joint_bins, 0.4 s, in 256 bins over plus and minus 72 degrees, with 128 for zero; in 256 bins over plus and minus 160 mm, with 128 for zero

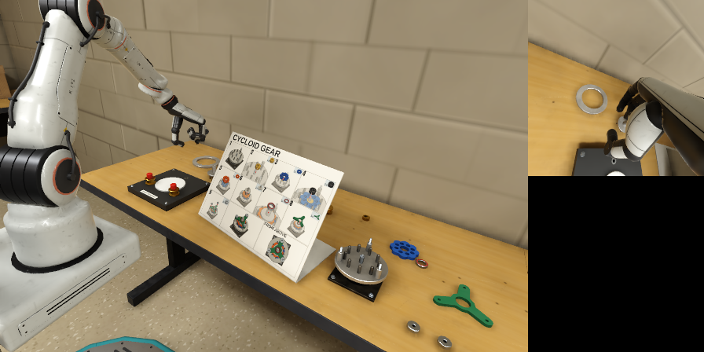R joints -23 29 95 -58 48 71, 708 171 125, -1 0 -100, 87 -49 -1, 28, tips 23 30 158, 24 98 156, 9 62 105, -14 57 94, -30 55 84. Torso joints 507. Base. Camera -213 -624 565, 81 39 -43, 46 -89 5

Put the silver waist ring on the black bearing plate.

133 143 109 133 126 117 42 129 130 127 128 127 128 128 128 128 128 128 128 128 128 128 128 128 128 128
